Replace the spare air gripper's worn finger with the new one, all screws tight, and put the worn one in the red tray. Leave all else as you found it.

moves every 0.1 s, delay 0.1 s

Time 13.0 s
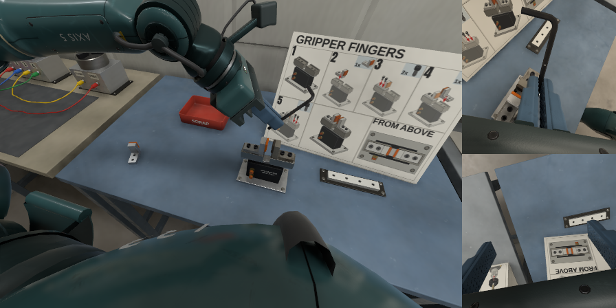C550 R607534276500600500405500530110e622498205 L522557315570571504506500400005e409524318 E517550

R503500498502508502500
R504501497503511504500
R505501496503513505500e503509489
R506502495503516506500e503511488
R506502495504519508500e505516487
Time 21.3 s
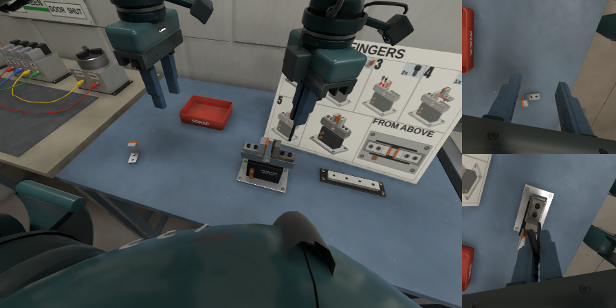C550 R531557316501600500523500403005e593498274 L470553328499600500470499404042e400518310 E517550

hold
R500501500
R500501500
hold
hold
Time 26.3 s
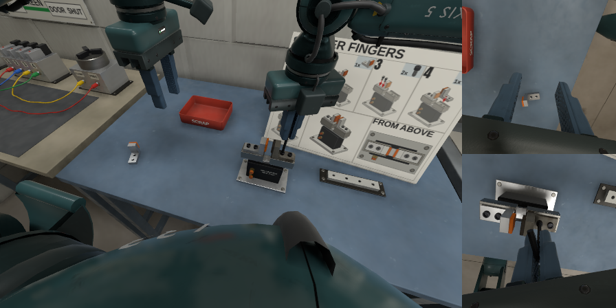C550 R530569319501600500597499523005e595513281 L470553328499600500470499404042e400518310 E517550

R499502500500442501500
R499502500500441501500e502509502
R499502499500441501500
R499502499500442501500
R499502499500442500500
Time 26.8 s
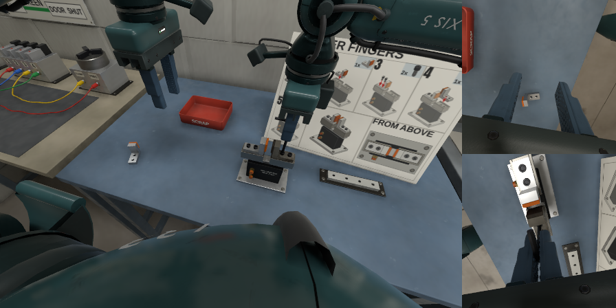C550 R529569318500600500523500597005e596518283 L470553328499600500471499404042e400518310 E517550

R500502499500442500500
R500502499500441501500
R500502499499441501500
R500502500499441500500e501506501
R500502500499442500500
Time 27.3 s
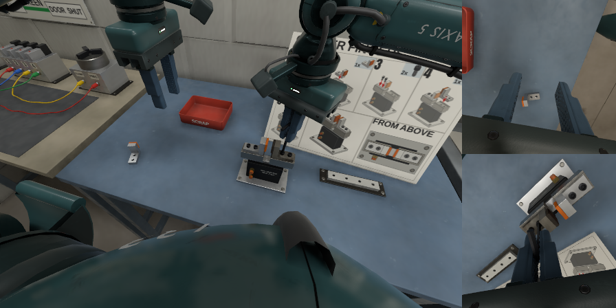C550 R530569317500600500424500565005e596523284 L470553328499600500471499404042e400518310 E517550

R501502500500442501500
R501502500500442501500
R501502500500442500500
R501501501500441500500
R501501501499446500500
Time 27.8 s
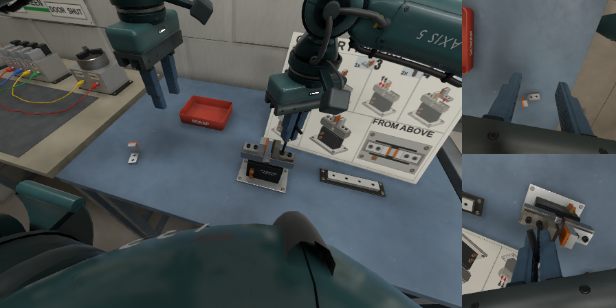C550 R531569317500600500407500462005e597527284 L470553328499600500470499404042e400518310 E517550

R501499501500468500500
R500497500500493500500
R500495500500504500500
R500493500500508500500
R500496500500522500500
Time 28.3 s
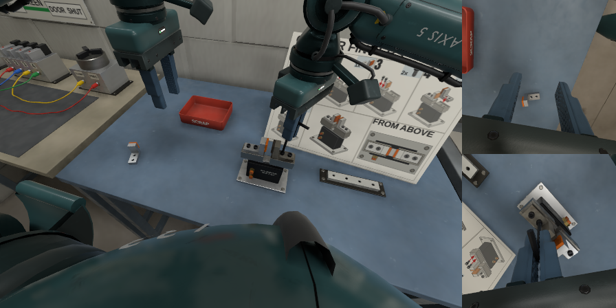C550 R531568317500600499425500434005e596528285 L470553328499600500471499404042e400518310 E517550

R499499500500539500500e501492498
R498500500500551500500
R498500499500556500500
R499500499500558500500
R499500500500558500500
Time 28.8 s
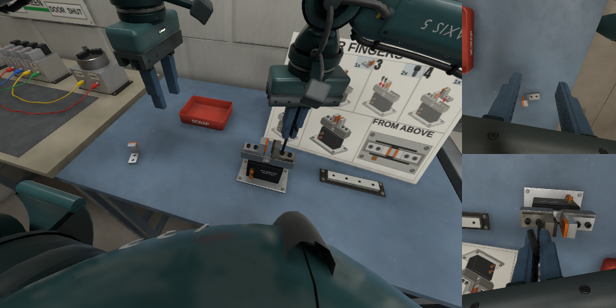C550 R530567317500600500401500512005e596525284 L470553328499600500470499404042e400518310 E517550

R499500501500558500500
R499500501500559500500e499490498
R499499501500558500500
R499500501500558500500
R500500500500558500500
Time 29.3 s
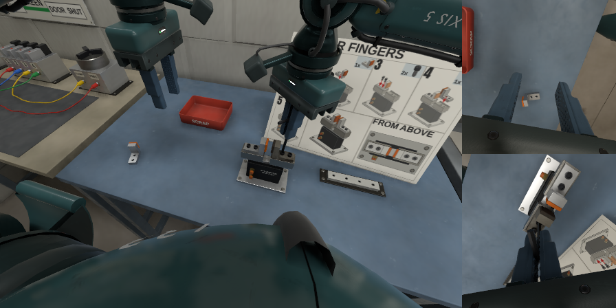C550 R529567318500600500466500594005e596520283 L470553328499600500470499404042e400518310 E517550

R500500500501558500500e500488496
R501499501501558500500
R501500501500559500500
R501500502500559500500
R501500501500558500500
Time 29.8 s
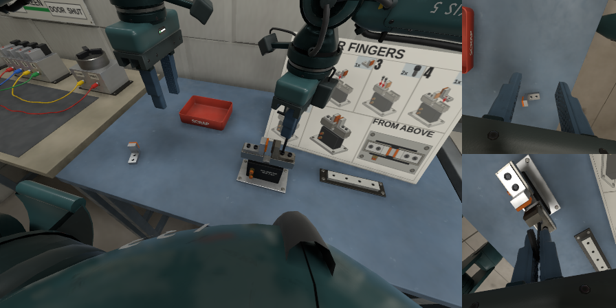C550 R529567318500600500570500572005e595515282 L470553328499600500471499404042e400518310 E517550

R501500501500559500500e499487495
R501500500500559500500
R501500500500558500500
R501500500500558500500
R501500499500558500500
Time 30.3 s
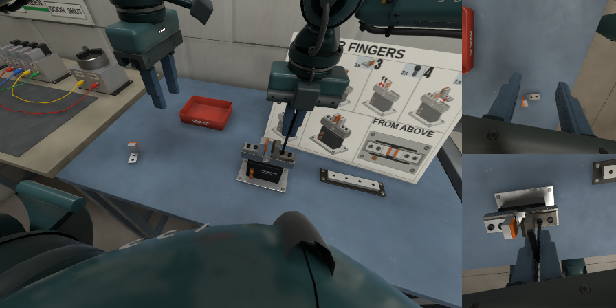C550 R530567319500600500595500469005e594508280 L470553328499600500471499404042e400518310 E517550

R501500499500558500500e496485494
R501500499500559500500
R500500499500554500500
R500501500500533500500
R500502500500512500500
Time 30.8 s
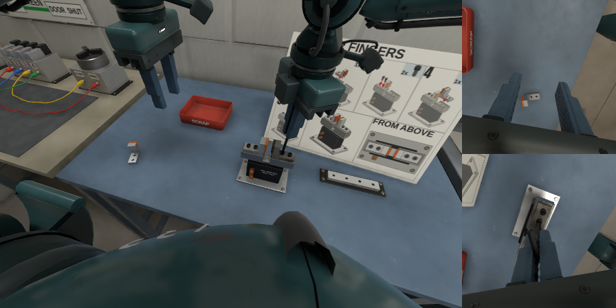C550 R531567318500600500522500402005e592501277 L470553328499600500471499404042e400518310 E517550

R500503500
R500503500
R500503500
R500504501
hold
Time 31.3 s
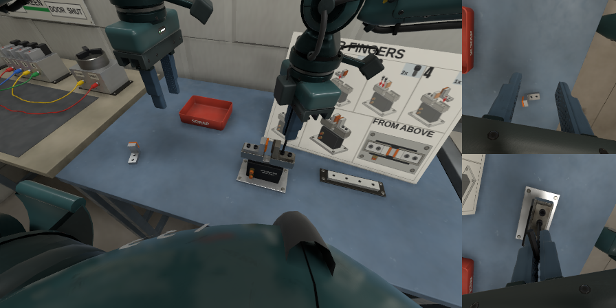C550 R531569318501600500518500402005e592501277 L470553328499600500470499404042e400518310 E517550

hold
hold
R499501501500476500500
R499502501500451500500
R499502501500442501500
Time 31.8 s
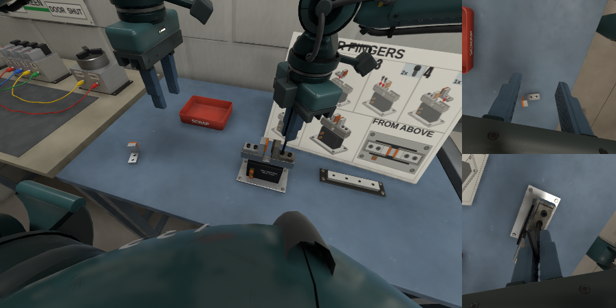C550 R531569319501600499542499409005e592502278 L470553328499600500470499404042e400518310 E517550

R499502500500441501500
R499502500500441501500e504511504
R499502501500441501500
R499502500500441501500
R499502500500441500500
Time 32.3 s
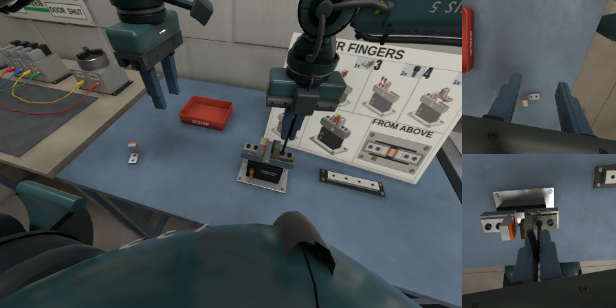C550 R530570319501600500600499497005e594510280 L470553328499600500470499404042e400518310 E517550

R499502500500441500500
R499502500500441501500
R499502500500441501500
R498502499500441500500e501508502
R499502499500441500500
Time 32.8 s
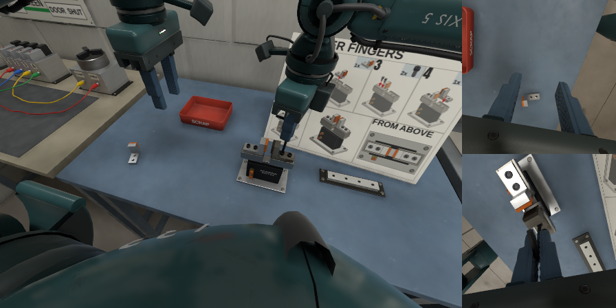C550 R529569318500600500547500588005e595516282 L470553328499600500471499404042e400518310 E517550

R500502499500441501500
R500502499500441501500
R500503499500441501500
R500503499499441500500
R501503499499441500500e501506501
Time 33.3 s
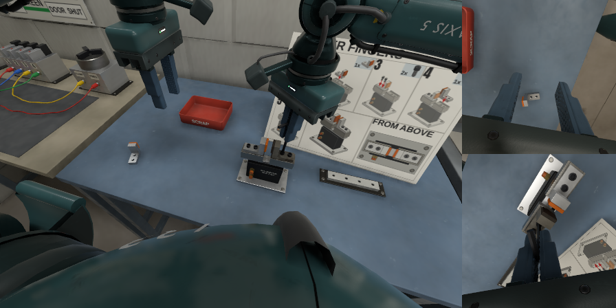C550 R530569318500600500442500581005e596521283 L470553328499600500471499404042e400518310 E517550

R501502499500441500500
R501502500500441500500
R501502500499441500500
R502502500499441500500
R501502500500441500500
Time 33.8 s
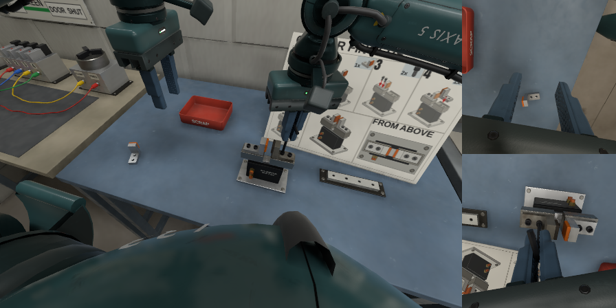C550 R530569317500600500401500484005e597525284 L470553328499600500470499404042e400518310 E517550

R501502501500446500500
R501500500500468500500
R501498500500493500500
R500495500500503500500
R500493500500507500500
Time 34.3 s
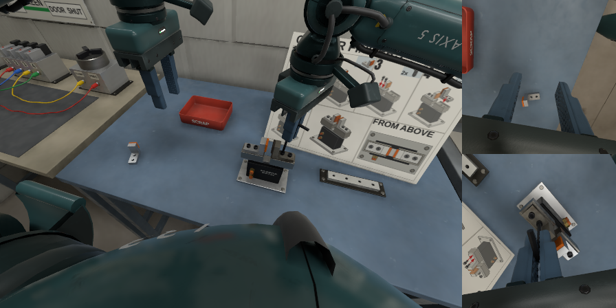C550 R531569317500600500427500432005e597528284 L470553328499600499471499404042e400518310 E517550

R499496499500523500500
R499499499500540500500e500491498
R499500500500550500500
R499500500500556500500
R499500500500558500500
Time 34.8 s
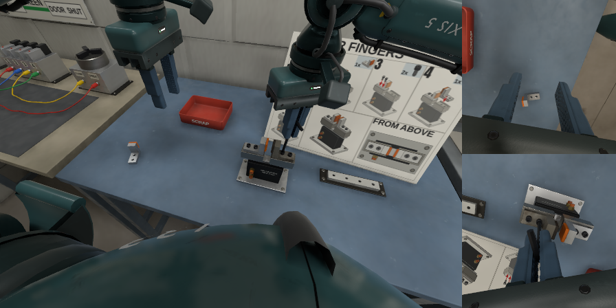C550 R530567317500600500401500489005e597524284 L470553328499600500471499404042e400518310 E517550

R499500500500558500500
R499500501500559501500
R499500501500558501500e499490498
R499500501500559500500
R499500501500558500500
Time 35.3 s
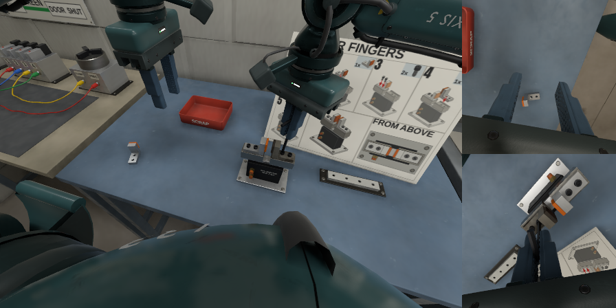C550 R529567317500600500447500585005e596520283 L470553328499600500470499404042e400518310 E517550

R500500501500558500500
R501499501500559500500
R500500501500558500500e499487496
R500500501500559500500
R500499500500558500500
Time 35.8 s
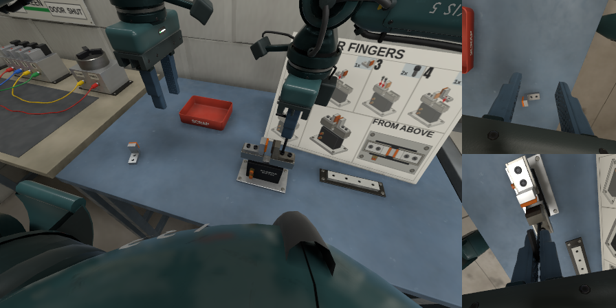C550 R529568318500600500552500585005e595515282 L470553328499600500470499404042e400518310 E517550

R501499500500558500500
R501500501500558500500
R501500501500559500500
R501500500500559500500e497485494
R502500499500559500500
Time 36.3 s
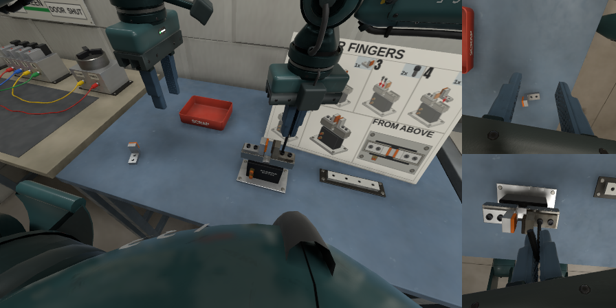C550 R530567319500600500600500491005e594509280 L470553328499600500471499404042e400518310 E517550

R502500499500558500500
R501501499500558500500
R500500499500558500500
R500500499500554500500
R500501500500533500500
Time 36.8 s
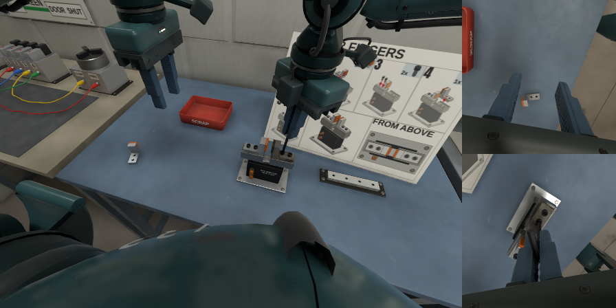C550 R531567318500600500537500407005e593501276 L470553328499600500471499404042e400518310 E517550

R500502500500512500500
R500502500
R500503500
R500504500
R500504500
